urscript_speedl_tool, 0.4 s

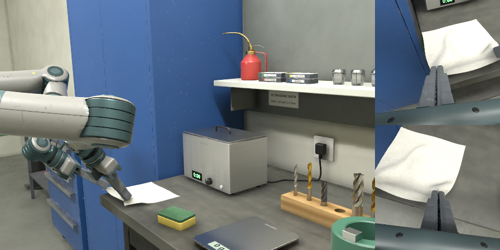R -212 436 1186, 40 83 39, 69 1 -73, 2. L -306 436 1303, 72 61 34, 43 -1 -90, 1. Camera 474, -1 18 98, 100 4 0

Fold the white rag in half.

speedl(in_tool([0.036, -0.013, -0.092, 0.15, -0.64, 0.07]), a=5) # right
rq_move(255) # right
speedl(in_tool([0.064, -0.008, -0.078, -0.11, -0.59, -0.11]), a=5) # left
rq_move(251) # left
